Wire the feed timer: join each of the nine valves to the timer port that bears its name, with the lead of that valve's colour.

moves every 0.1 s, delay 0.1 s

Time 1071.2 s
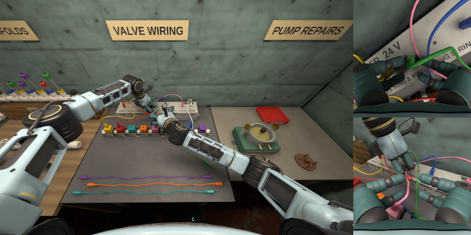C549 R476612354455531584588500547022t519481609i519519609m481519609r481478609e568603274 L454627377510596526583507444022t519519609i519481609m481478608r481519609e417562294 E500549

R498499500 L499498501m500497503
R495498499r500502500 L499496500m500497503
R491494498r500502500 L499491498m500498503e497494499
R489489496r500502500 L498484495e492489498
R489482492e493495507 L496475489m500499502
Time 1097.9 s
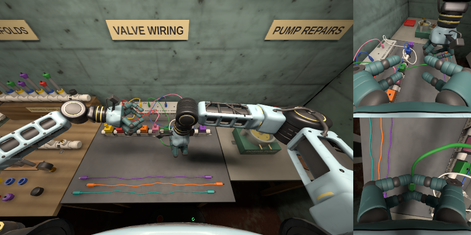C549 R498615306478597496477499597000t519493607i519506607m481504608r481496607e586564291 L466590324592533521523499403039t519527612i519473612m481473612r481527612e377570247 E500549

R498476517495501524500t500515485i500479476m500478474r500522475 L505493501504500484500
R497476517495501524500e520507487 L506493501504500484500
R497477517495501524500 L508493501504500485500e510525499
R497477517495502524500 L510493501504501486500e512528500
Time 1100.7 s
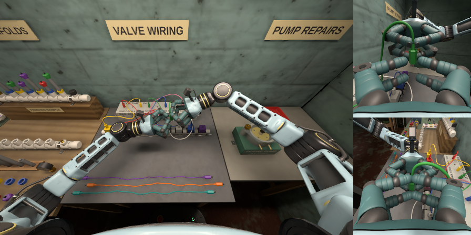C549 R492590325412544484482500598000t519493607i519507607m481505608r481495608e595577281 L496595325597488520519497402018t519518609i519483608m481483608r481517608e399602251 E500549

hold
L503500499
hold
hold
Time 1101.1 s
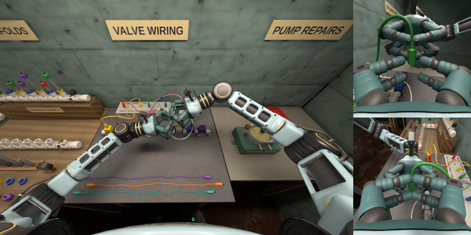C549 R492590325412544484482500598000t519493607i519507607m481505608r481495608e595577281 L497596325597488520520497402021t519519609i519481609m481481609r481519609e400602251 E500549

hold
Lt500495500i500505500m500505500r500495500
hold
Lt500495500i500505500
Lt500495500i500505500m500505500r500495500
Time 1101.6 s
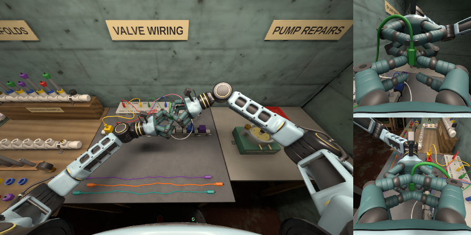C549 R492590325412544484482500598000t519493607i519507607m481505608r481495608e595577281 L497596325597488520520497402013t519514609i519485609m481485609r481514609e400602251 E500549

Lt500495500i500499500m500505500r500495500
Lt500500499i500499500
Lt500501499m500505500r500495500
Lm500505500r500495500
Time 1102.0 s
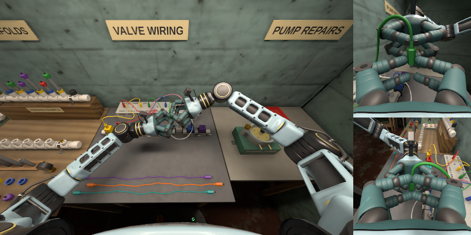C549 R492590325412544484482500598000t519493607i519507607m481505608r481495608e595577281 L497596325597488520520497402012t519513609i519485609m481490609r481510609e400602251 E500549

Lr500495500
Li500501499m500499500r500500499
Lt500497498i500505497m500502497r500498497
Lm500503497r500497497
Lt500497499
hold
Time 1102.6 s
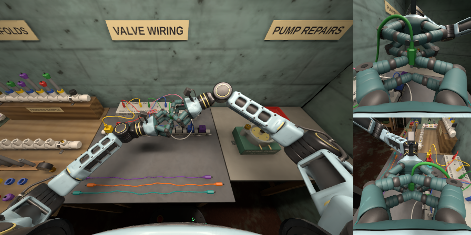C549 R492590325412544484482500598000t519493607i519507607m481505608r481495608e595577281 L497596325597488520520497402008t519511608i519487608m481493608r481506607e400602251 E500549

hold
L500499499500500501500
L499499499500500502500m500503499
L499499499500500503500
L498500499500500504500i500503499
L498500499499500505500t500498499
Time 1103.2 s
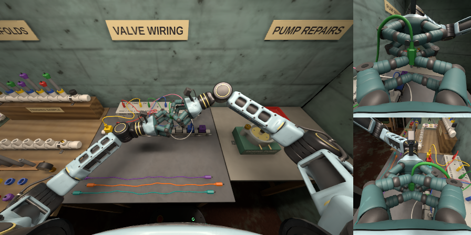C549 R492590325412544484482500598000t519493607i519507607m481505608r481495608e595577281 L497596325597490520520497402008t519511608i519487608m481494608r481506608e399601252 E500549

L498500498499500505500
hold
Li500503499
L500499499500500501500r500497499
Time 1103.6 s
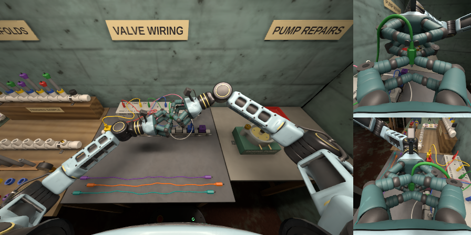C549 R492590325412544484482500598000t519493607i519507607m481505608r481495608e595577281 L497596325598495520520497402006t519511608i519488608m481494608r481506608e397599253 E500549

hold
Lm500503498
L500500499
Lt500498499r500497498
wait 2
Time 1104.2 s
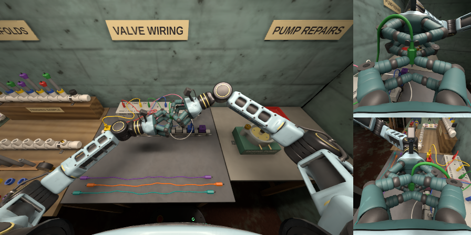C549 R492590325412544484482500598000t519493607i519507607m481505608r481495608e595577281 L496596325598495520520498402006t519510608i519488608m481494608r481506608e397599253 E500549

L499499499500500502500
L499499499500500503500
L498499499499500504500
L498499498499500504500e493490506
Lm500504498r500496498
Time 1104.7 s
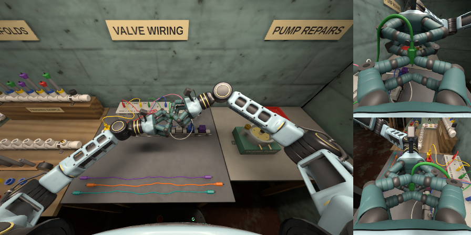C549 R492590325412544484482500598000t519493607i519507607m481505608r481495608e595577281 L496596325598498520520498402005t519510608i519489608m481494608r481506608e395597254 E500549

Rt500510491i500485486m500483484r500516485 Lt500498499i500504498r500496497
Rt500508494i500488490m500487489r500513489 L500500499500500501500t500497499m500505497r500495497
Rt500507495i500489492m500488490r500512491 Lt500497498i500505497m500506496
Lt500496498i500506497r500494496
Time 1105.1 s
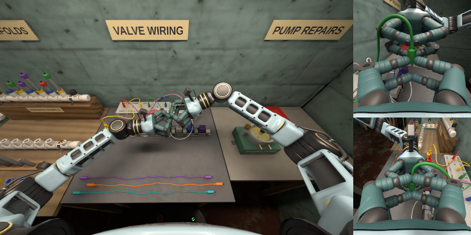C549 R492590325412544484482500598000t519493607i519507607m481505608r481495608e595577281 L496596325598500520520497402005t519510608i519489608m481494608r481506608e394596254 E500549

Rt500506496i500491493m500489492r500510492 L500499499t500496497i500506496m500507495r500493495
Rt500504497i500494495m500492494r500508494 Li500507496
Rt500502499i500497498m500495497r500505497 Lt500495497i500508495m500508495r500492495
Ri500498499m500496497r500503498 Lm500509494r500492494
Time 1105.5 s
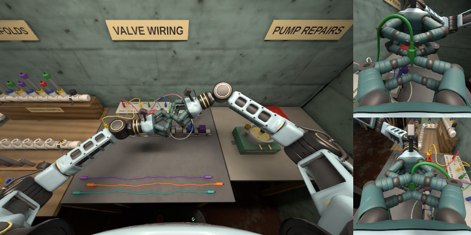C549 R492590325412544484482500598000t519493608i519507608m481505609r481495608e595577281 L496596325598501520520498402005t519510608i519489608m481494608r481505608e394595254 E500549

hold
Rt500502499r500504497 Lt500494496i500509494m500510493r500490493
Lt500493495i500510493m500510492r500490492
Rt500501499i500498498m500497497r500503497
Rt500497500i500503500m500503499r500497499 Li500511492m500511491r500489491
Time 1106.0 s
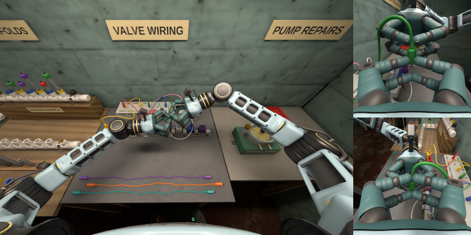C549 R492590325412544484482500598000t519492608i519508608m481506609r481494609e595577281 L496596325598500520520498402004t519510608i519489608m481495608r481505608e394596254 E500549

Rt500491501i500508501m500510500r500490500
Rt500489501i500511501m500513500r500487501 Lt500492494i500512491m500512490r500488490
Rr500490501
Rm500506500r500494500 Lt500491493i500513490m500513489r500487489
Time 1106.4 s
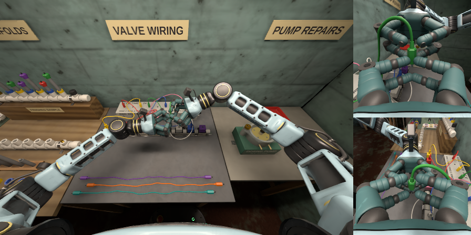C549 R492590325412544484482500598019t519482609i519517609m481517609r481483609e595577281 L496596325598501520520498402004t519509608i519489608m481495608r481505608e394595254 E500549

Ri500502500
Li500514489m500514488r500486488
hold
Lt500490492i500515488m500515487r500485487
hold
Lt500489491i500516486m500516485r500484485
hold
R500500499
R500500499500500499500 Lt500488490i500517485m500517484r500483484
R500500499500501498500
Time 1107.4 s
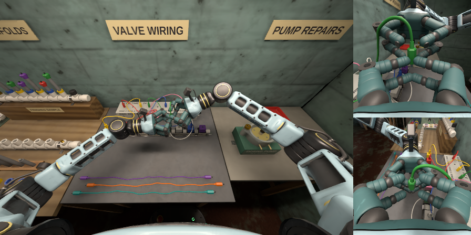C549 R492590325412544484482500598022t519481609i519519609m481519609r481481609e595577281 L496596325598501520520498402004t519509608i519489608m481495608r481505608e394595254 E500549

R501499498500503495500 Lt500488489i500518483m500518482r500482482
R502499498500506490500
R502499498499508485500
R503499498499509482500 Lt500487488i500519482m500519480r500481481
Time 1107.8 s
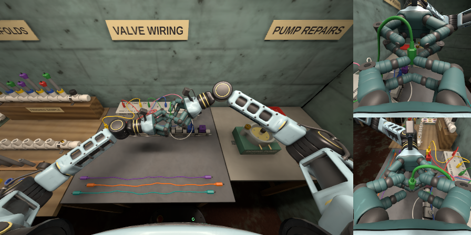C549 R492590325415552488487502599022t519481609i519519609m481519609r481481609e596574282 L496596325598501520520498402003t519509608i519490608m481495608r481504608e394595254 E500549

R503499497499510480500
R503499497499511479500 Li500520481m500520479r500481480
R503499497499512478500e493471513
R503499498499512478500 Lt500486487i500521480m500520478r500480478
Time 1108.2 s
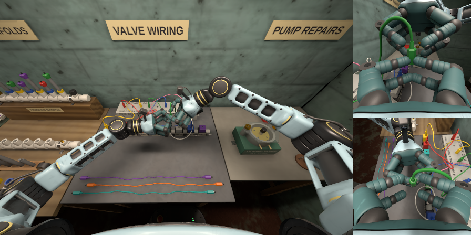C549 R493591324428570496500505600022t519481609i519519609m481519609r481481609e596566285 L496596325598501520520498402003t519509608i519490608m481495608r481504608e394595254 E500549

R503499498499512478500
R503500498499511478500 Lt500485486i500521479m500521477r500480477
R502500498499511478500
R502500498499511478500 Lt500485485i500522477m500521475r500479476
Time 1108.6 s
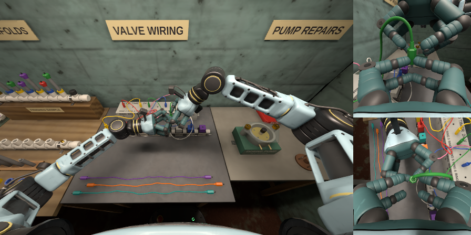C549 R495591324447585503513505599022t519481609i519519609m481519609r481481609e591558289 L496596325598501520520498402003t519509608i519490608m481495608r481504608e394595254 E500549

R503501498500512478500
R503502498500512478500 Lt500484484i500522476m500522474r500478474
R503502498500511480500
R503502498500509483500 Li500523475m500522473r500478473
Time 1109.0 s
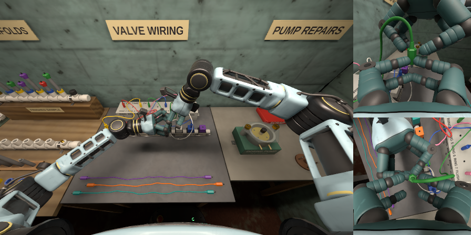C549 R496592324469595508527501596022t519481609i519519609m481519609r481481609e584552294 L496596325598501520520498402003t519509608i519490608m481495608r481504608e394595254 E500549

R502501498500506488500
R502501498500503493500
hold
hold
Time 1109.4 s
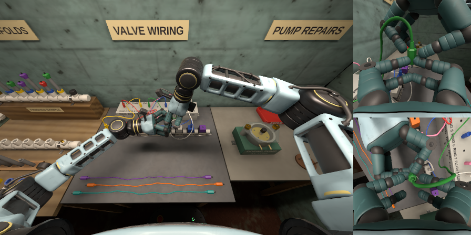C549 R497592324480598509532498595022t519481609i519519609m481519609r481481609e580549295 L496596325598501520520498402003t519509608i519490608m481495608r481504608e394596254 E500549

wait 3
R500500499500500500500
Rt500505500i500495500m500495500r500505500
hold
Ri500495500m500495500r500505500
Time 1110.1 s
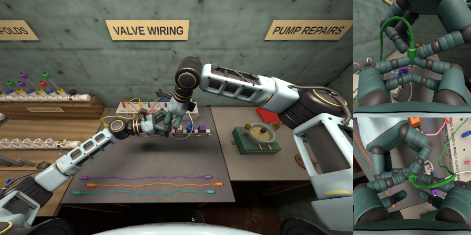C549 R497592324481598509532498595016t519484609i519516609m481516609r481484609e579549295 L496596325598500520520498402003t519509608i519490608m481495608r481504608e394596254 E500549

Rt500505500i500495500m500495500r500505500
Ri500499500m500495500r500505500
Rt500504501m500495500r500505500
Rt500499500i500501499m500495500r500505500
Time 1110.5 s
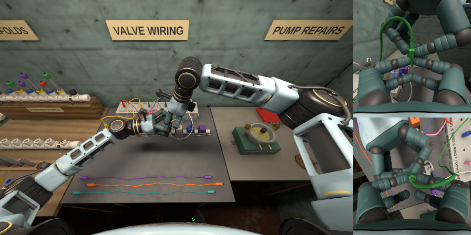C549 R496592324480598509532498595010t519488609i519514610m481511609r481489609e579549295 L496596325598501520520498402003t519509608i519490608m481495608r481504608e394596254 E500549

R501500499m500495500r500505500
Rm500495500r500505500
Rt500505497i500492495m500494495r500506495
Rt500513491i500482485m500485484r500515485
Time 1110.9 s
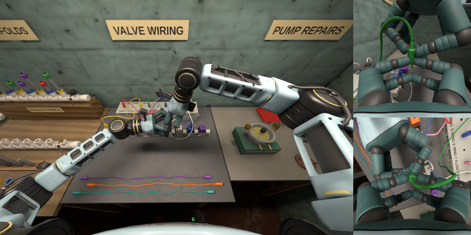C549 R497593324480598509532498595010t519488608i519514609m481506609r481494609e579549295 L496596325598500520520498402003t519509608i519490608m481495608r481504608e394595254 E500549

Rt500517485i500476475m500479474r500521474
Rt500516485i500476475m500479475r500520475
Rt500516485r500520477
Rt500516486m500480477
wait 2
Lt500488490i500517485m500517484r500483484
Lt500497498i500505497m500505497r500496497
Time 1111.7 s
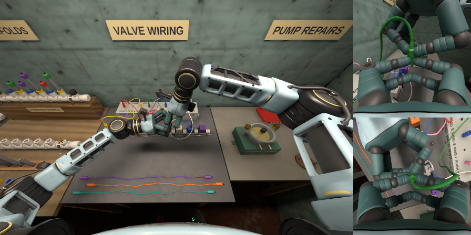C549 R497593324481598509532498595006t519490607i519512608m481504606r481496606e579549295 L496596325598501520520498402003t519509608i519490608m481495608r481504608e394595254 E500549

Lt500502500i500498500m500498500r500502500
Lt500504500i500496500m500496500r500503500
Lt500507500i500493500m500492499r500508499
Lt500518502i500482503m500481501r500519501
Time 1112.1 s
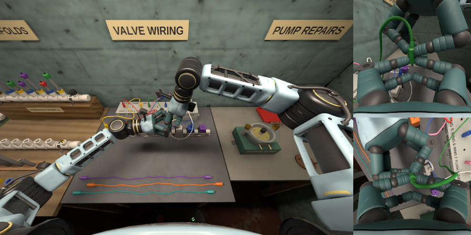C549 R497593324480598509532498595006t519490607i519512608m481504606r481496606e579549295 L496596325598501520520498402010t519513608i519486608m481491609r481508609e394595254 E500549

Lt500515503i500484504m500482502r500518502
Lt500510502i500490502r500514502
Lt500502501
Lr500503501
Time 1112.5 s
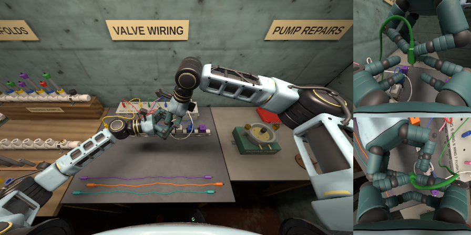C549 R497593324480598509532498595006t519490607i519512608m481504606r481496606e579549295 L496596325598501520520498402037t519527611i519473611m481474611r481525611e394595254 E500549

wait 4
L499500499
L497500498
L492499498
L484495499
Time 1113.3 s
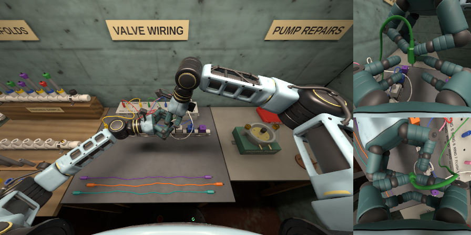C549 R497593324480598509532498595006t519490607i519512608m481504606r481496606e579549295 L495596325598501520520498402037t519527611i519473611m481474611r481527611e394595253 E500549

L475491501
R500499500500501500500e499495500 L465483503
R499498503500502500500e496494501 L458477505500500501500
R498497511500506500500e493496502 L454475506499500504500
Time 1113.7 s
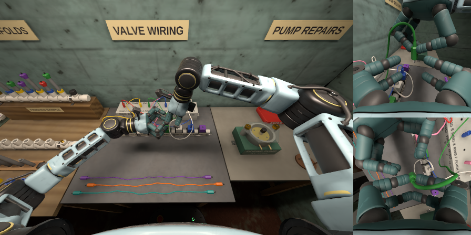C549 R497593324481598509532498595006t519490607i519512608m481504606r481496606e579548295 L486593326598501520520498402037t519527611i519473611m481474611r481527611e389591251 E500549

R496496521500510500500e486496504 L456478504498500508500
R494495532500516500500 L460487501497500513500
R492494541501520500500 L466496498497499518500
R491494545501522500500 L470504496496499522500
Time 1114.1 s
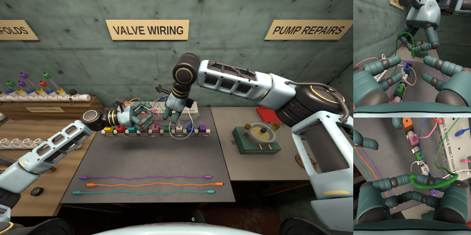C549 R495591331482598510543498590006t519490607i519512608m481504606r481496606e574546296 L473587327597511520521497402037t519527611i519473611m481474611r481527611e381581248 E500549

R491496544502523500500 L472507494496499524500
R492503535502523500500 L473509494495499525500
R494513521502523500500 L473510494495499525500
R495526502501521500500 L474510493495499525500
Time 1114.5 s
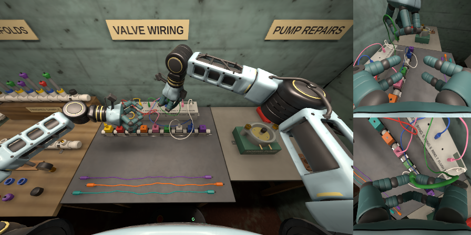C549 R492591345486598515565498576006t519490607i519512608m481504606r481496606e565546298 L463590326591537520522498403037t519527611i519473611m481474611r481527611e377570247 E500549

R496538486501520500500 L474510493495498525500
R497546474501518500500e505517500 L474510493495498525500
R498550469501517500500e504519500 L474510493495498525500
R498550471501515500500e504518499 L476510494495499524500
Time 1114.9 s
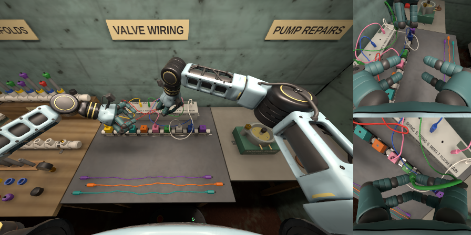C549 R490603341490598519580497560006t519490607i519512608m481504606r481496606e566551298 L454594324577561519525499403037t519527611i519473611m481474611r481527611e375564246 E500549

R498548477500511500500 L478509495495499523500
R498543486500507500500 L482508496496499518500
R498535494500504500500 L487505497497499514500
R499526498
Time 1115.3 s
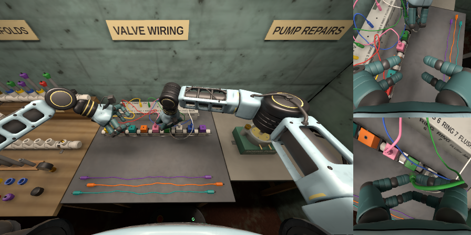C549 R490618335493598520587496550006t519490607i519512608m481504606r481496606e565557298 L447598322561578516526500403037t519527611i519473611m481474611r481527611e375563247 E500549

R500518500
L500500498
hold
R501501500
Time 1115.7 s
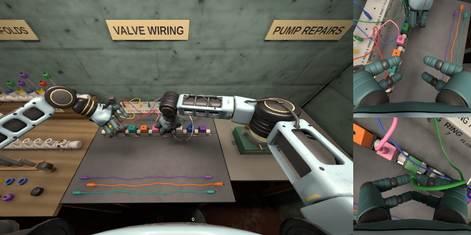C549 R489624335493598520587496549006t519490607i519512608m481504606r481496606e565560298 L445599322557581516526500404037t519527611i519473611m481474611r481527611e375563248 E500549

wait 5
L502499499
hold
hold
hold
R500500502500499500500
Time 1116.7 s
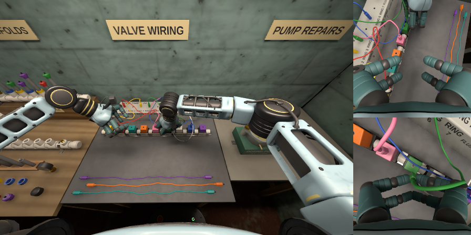C549 R489625335493598521587496549006t519490607i519512608m481504606r481496606e564560298 L445599322557581515526500403037t519527611i519473611m481474611r481527611e375563248 E500549

R499501506501498500500
R498503509501497500500
R497505509
R499506509501498501500
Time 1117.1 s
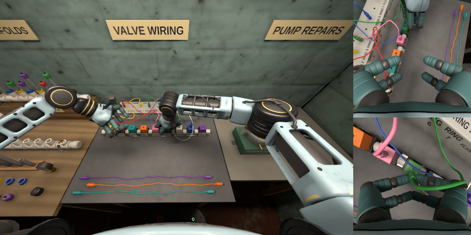C549 R488625338493598521586496551006t519490607i519512608m481504606r481496606e563560298 L445598322557581515526500403037t519527611i519473611m481474611r481527611e375563248 E500549

R500505509
R501503511
R501501513
R502501512500500500500
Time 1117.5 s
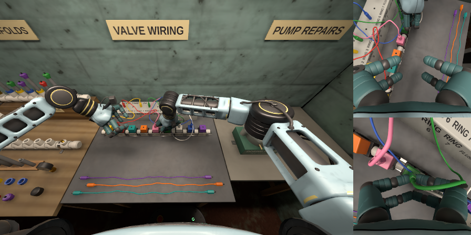C549 R488627341492597521585496552006t519490607i519512608m481504606r481496606e561561298 L445598322557581516526500404037t519527611i519473611m481474611r481527611e375563248 E500549

R502501510 L501500499
R501500502
R501499494
R501499489e505497500
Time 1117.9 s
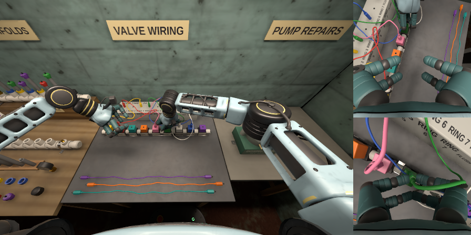C549 R488627343492597522586495551006t519490607i519512608m481504606r481496606e561562298 L445599322557581516526500403037t519527611i519473611m481474611r481527611e375563249 E500549

R501499488e505497500
R501500490e503498500 L501499499
Re501499500
hold
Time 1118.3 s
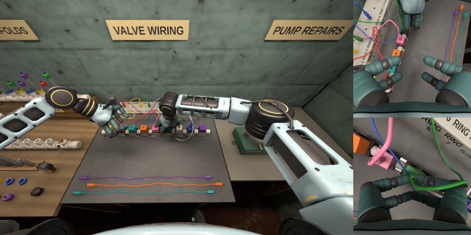C549 R488627339492597522585496552006t519490607i519512608m481504606r481496606e562561297 L445599322557581515526500403037t519527611i519473611m481474611r481527611e375563248 E500549

hold
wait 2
R499498498
R497496496
R495497494
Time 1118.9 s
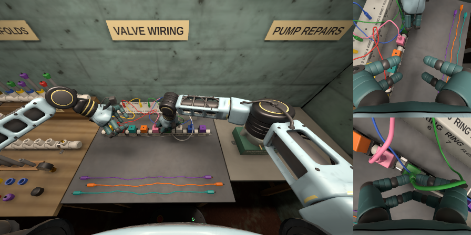C549 R488627339492597521585496552006t519490607i519512608m481504606r481496606e562561298 L445599322557581515526500403037t519527611i519473611m481474611r481527611e375563248 E500549

R494499493
R496502494500499500500
R498504498500498500500
R500503503500496500500
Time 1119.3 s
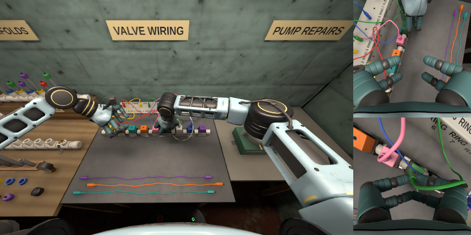C549 R486627337492597521585496552006t519490607i519512608m481504606r481496606e561561298 L445599322557581515526500403037t519527611i519473611m481474611r481527611e375563248 E500549

R501502508500494500500
R502500510500492500500
R502500511500491500500
R502500512501491500500
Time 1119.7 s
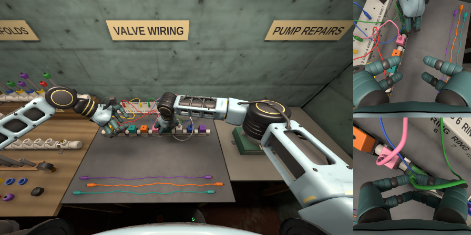C549 R486628340491597520581496558006t519490607i519512608m481504606r481496606e560562297 L445599322557581515526500403037t519527611i519473611m481474611r481527611e375563248 E500549

R502501512501490501500
R502504512501490501500
R503506511500490500500
R502510510500492500500
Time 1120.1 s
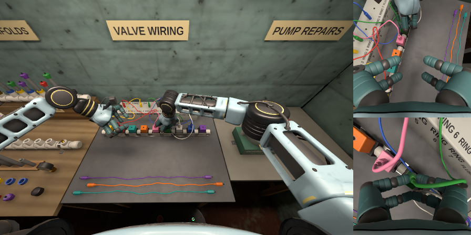C549 R486628344488597520575496566005t519490606i519512607m481504606r481496606e560562298 L445599322557581516526500404037t519527611i519473611m481474611r481527611e375563248 E500549

R502511509500494499500
R501505507
R501495503500500500500
R501487498500502500500
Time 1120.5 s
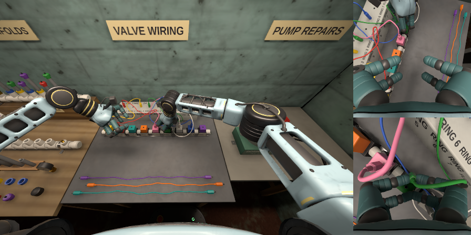C549 R487631347487597519571495571006t519491606i519512608m481504606r481496606e559563297 L445599322557581515526500403037t519527611i519473611m481474611r481527611e376563248 E500549

R502484495500505500500
R503486489500509500500
R504491483500514500500e507494501
R504496479499516500500e506494501
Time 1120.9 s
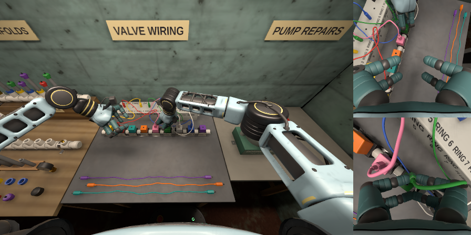C549 R487627345488597520575495566006t519491606i519512608m481504606r481496606e560561298 L445599322557581515526500404037t519527611i519473611m481474611r481527611e375563248 E500549

R504498480499515500500
R503499486500511500500
R503500491500506500500
hold
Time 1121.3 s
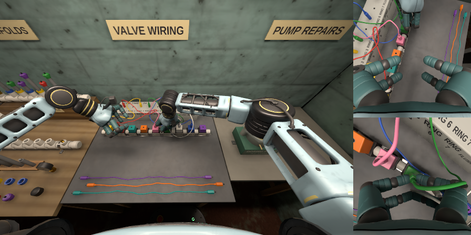C549 R488626340492597521584495553006t519491606i519512608m481504606r481496606e562560298 L445599322557581515526500403037t519527611i519473611m481474611r481527611e375563248 E500549

hold
hold
hold
R501500499500498500500
R501502500500497500500
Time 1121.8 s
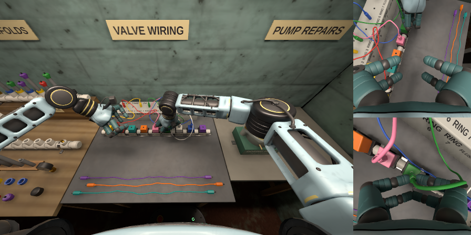C549 R488626339492597521585495553006t519491606i519512608m481504606r481496606e562560298 L445599322557581515526500403037t519527611i519473611m481474611r481527611e375563248 E500549

R501504500501496499500
R501507500501495499500
R501508499
R501509499
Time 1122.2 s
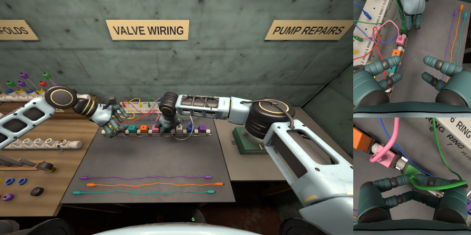C549 R488628339492597522582494556005t519491606i519512608m481504606r481496606e562561298 L445599322557581516526500403037t519527611i519473611m481474611r481527611e375563248 E500549

R501508499
R501507499500499500500
hold
hold
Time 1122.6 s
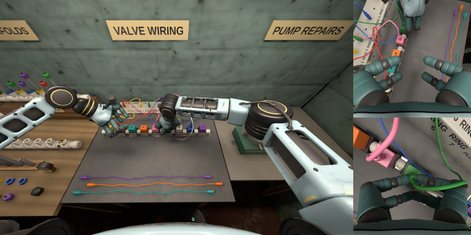C549 R488629340492597522582493557005t519491606i519512607m481504606r481496606e562562298 L445599322557581516526500403037t519527611i519473611m481474611r481527611e375563249 E500549

hold
R501507499
R501510499
R501514499
